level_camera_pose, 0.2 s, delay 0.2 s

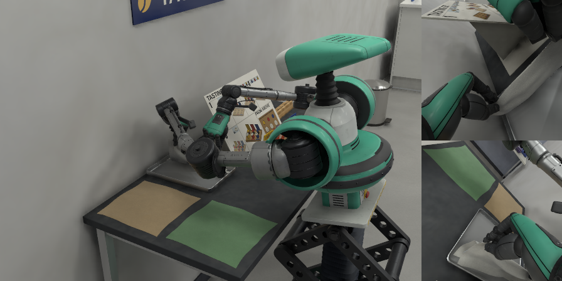R 5 752 1533, -7 99 8, -51 3 -86, 0, tips 15 41 125, 25 50 126, 4 48 126, -10 43 56, -22 42 51. L -151 756 1626, -25 95 18, -51 3 -86, 0, tips 16 -38 125, 23 -50 126, 8 -49 126, -10 -42 56, -22 -42 51. Base. Camera 1676, -1 42 91, 100 3 0
R501688633493599508449503414000t500500500i500500500m500500500r500500500l500500500 L462689656475595518449503414000t500500500i500500500m500500500r500500500l500500500 B500500500

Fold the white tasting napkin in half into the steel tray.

R498692629495599512449508414000t502524490i496488495m501489494l501500500 L459693652478595522449508414000t502475489i497514495m496512493
